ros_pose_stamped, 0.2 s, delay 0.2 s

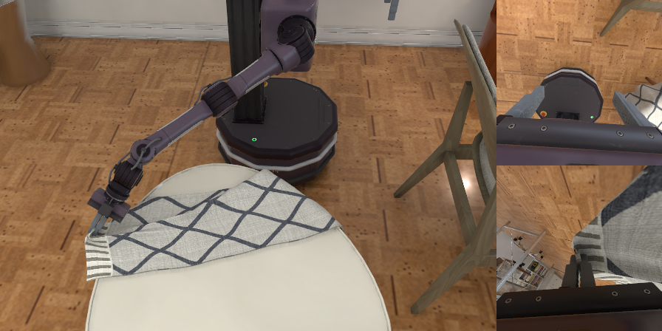R -501 -763 390, -52 -52 -68, 84 -19 -51, 3. L 372 -49 756, 0 0 -100, 0 -100 0, 110. Camera 86 -1522 1489, -10 69 -71, 99 11 -3
right_pose: {position: {x: -0.5008, y: -0.7630, z: 0.3904}, orientation: {x: 0.657, y: 0.638, z: -0.403, w: 0.005}}
right_gripper: {position: 0.0031}
left_pose: {position: {x: 0.3716, y: -0.0489, z: 0.7557}, orientation: {x: -1.000, y: 0.000, z: 0.000, w: 0.001}}
left_gripper: {position: 0.1100}

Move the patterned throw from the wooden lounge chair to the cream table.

right_pose: {position: {x: -0.5094, y: -0.7594, z: 0.3853}, orientation: {x: 0.659, y: 0.633, z: -0.407, w: -0.006}}
right_gripper: {position: 0.0000}
left_pose: {position: {x: 0.3715, y: -0.0488, z: 0.7556}, orientation: {x: -1.000, y: 0.000, z: 0.001, w: 0.001}}
